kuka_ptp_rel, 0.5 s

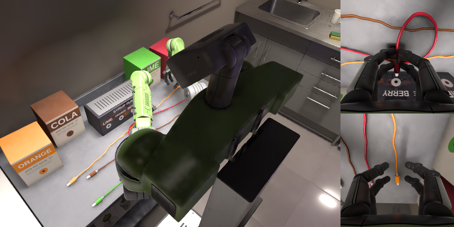R joints 28 28 39 43 125 141 93, 565 -462 72, 0 -2 -100, 100 7 0, 34, tips 18 -25 146, 18 25 147, -18 25 147, -18 -25 147. L joints -40 25 47 32 132 132 81, 499 -160 59, 0 0 -100, 2 100 0, 2, tips 19 8 148, 18 -9 148, -18 -13 146, -18 13 146. Torso joints 702. Base. Camera -165 403 1025, 44 -52 -73, -73 -68 4

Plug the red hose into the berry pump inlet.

R: PTP_REL {A1 -0.02, A2 0.07, A3 -0.08, A4 -0.03, A5 0.03, A6 -0.05, A7 0.06}
R: GRIP(33.6)
L: PTP_REL {A1 0.69, A2 3.60, A3 -3.31, A4 -1.34, A5 1.19, A6 -1.78, A7 0.49}
L: GRIP(0.0)
